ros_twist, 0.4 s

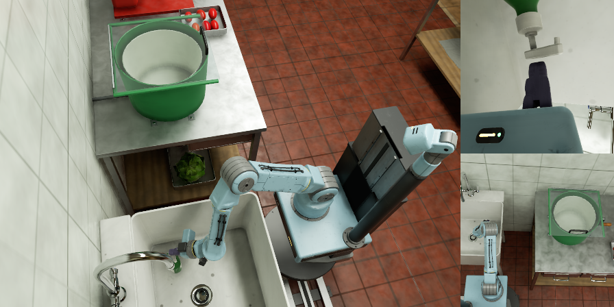R 659 82 733, 79 -25 -56, 31 95 0, 0. Base. Camera 606 542 2151, -16 -51 -85, -97 23 5

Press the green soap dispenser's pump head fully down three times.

twist: {linear: {x: 0.000, y: 0.000, z: -0.058}, angular: {x: 0.00, y: 0.00, z: 0.00}}
gripper: {position: 0.000}
cmd_vel: {linear: {x: 0.000, y: 0.000}, angular: {z: 0.000}}
